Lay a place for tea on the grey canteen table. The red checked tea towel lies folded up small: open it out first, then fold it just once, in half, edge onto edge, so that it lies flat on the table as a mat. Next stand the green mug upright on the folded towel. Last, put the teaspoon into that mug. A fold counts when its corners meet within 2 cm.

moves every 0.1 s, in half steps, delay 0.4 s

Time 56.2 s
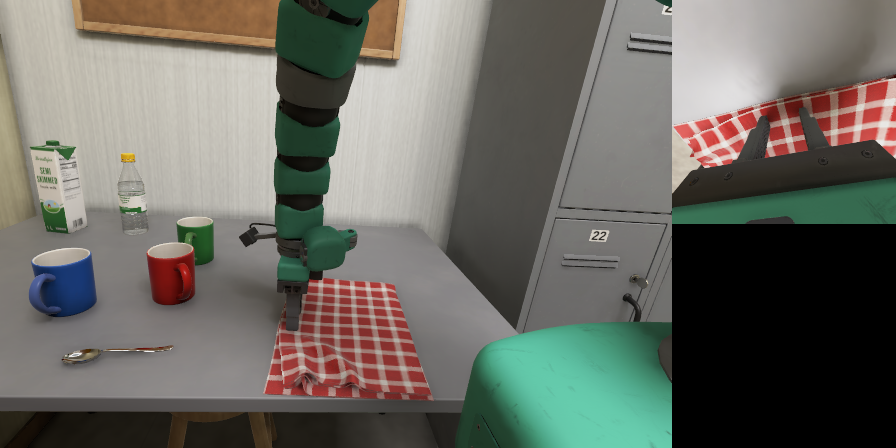C518 R487589383500600500499500600042e496470354

R497500499500500500493
R500500500
R503500501500500500490
R503500501500500500493
R500500500500500500490
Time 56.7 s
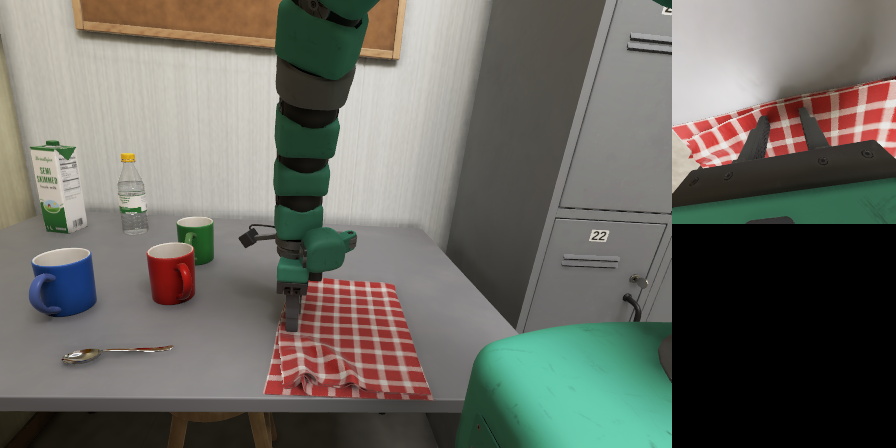C518 R487589383500600500498500600042e496470354

hold
R502500499502500499490
hold
R500500500500500500500
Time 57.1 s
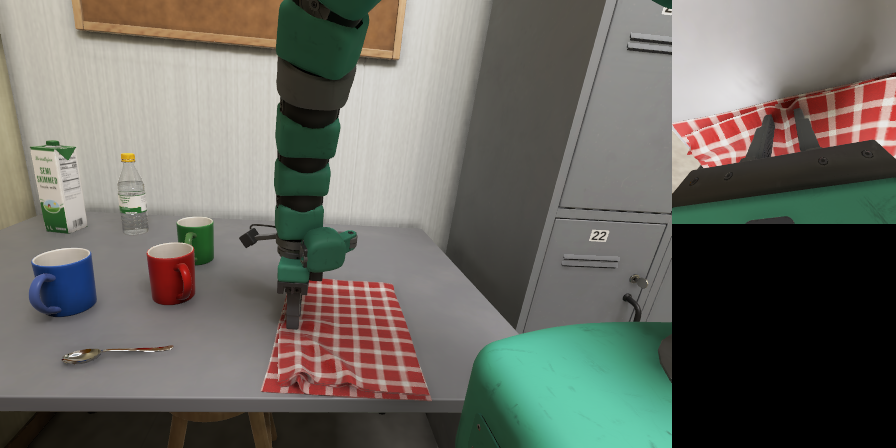C518 R487589383500600500498500600023e496470354

hold
hold
hold
hold
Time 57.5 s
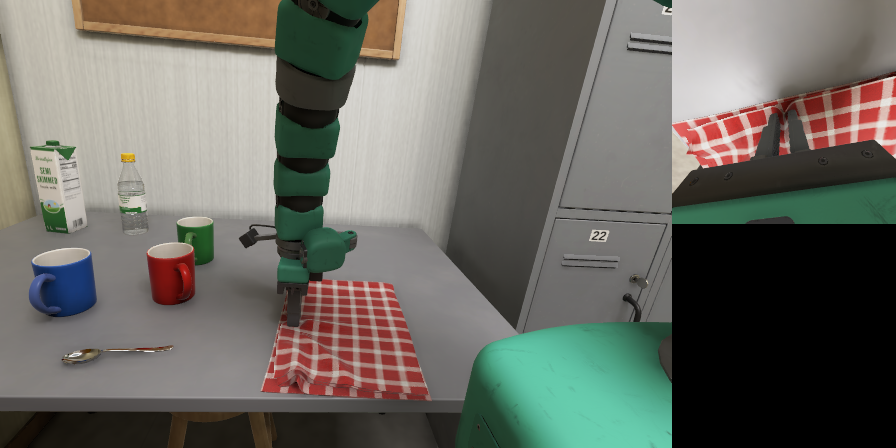C518 R487589383500600501498499600013e496470354

hold
R497500499500500500496
R497500499500500500493
R500500500500500500493
R502500499500500500494
R500500500
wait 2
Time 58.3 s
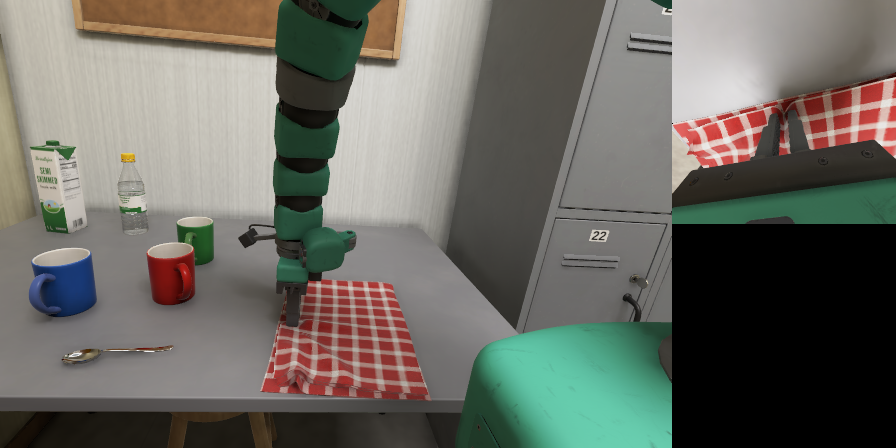C518 R487589383500600500498500600012e496470354

R502498499
R502494499
R500490500
R500480500
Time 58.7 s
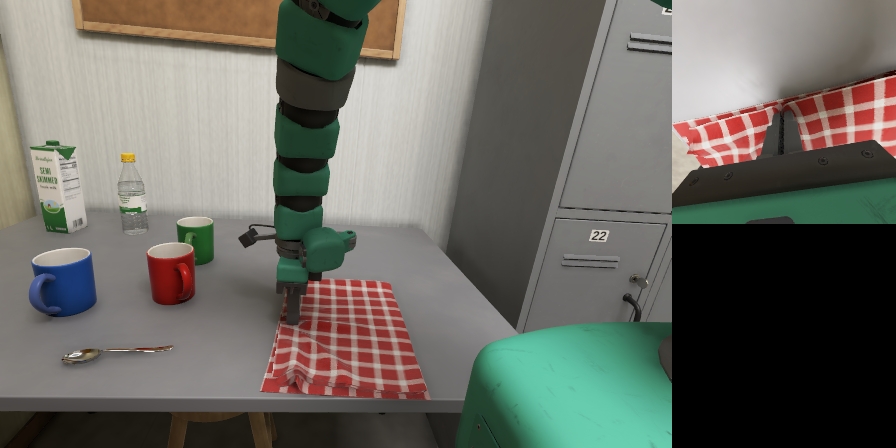C518 R487589383500600500498500600004e496470354

R501472502
R500466504500500500495
R500466507
R500476504
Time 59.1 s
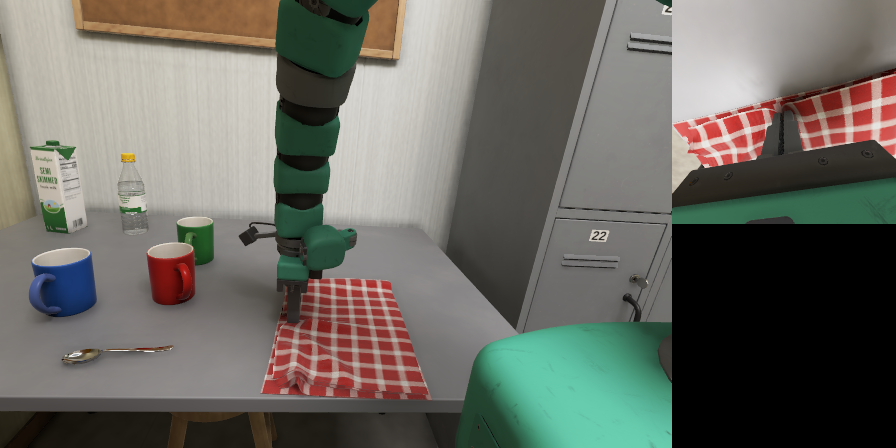C518 R487588383500600500499500600003e496469354

hold
hold
hold
hold
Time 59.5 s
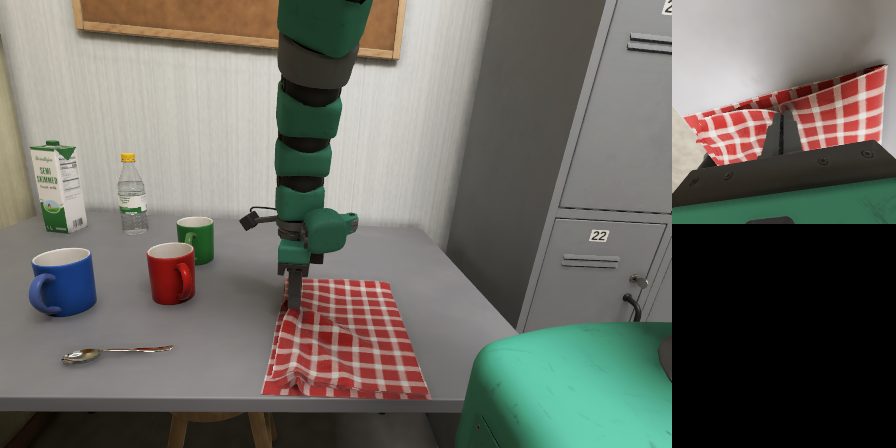C518 R487581385500600500499500600002e497464353

R500496500
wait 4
R500484523
R500474551
R500472579
R499478593500500500500
R501492604
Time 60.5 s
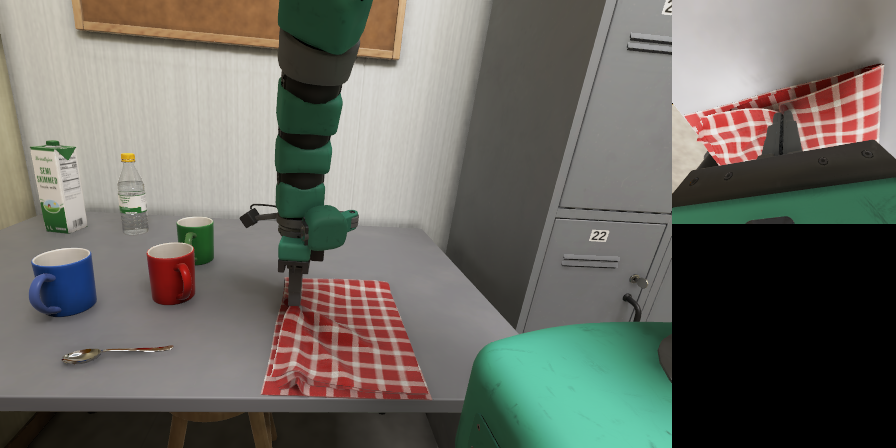C518 R487581385500600500499500600002e497464353

R501508604
R500524599
R501536588
R499536570
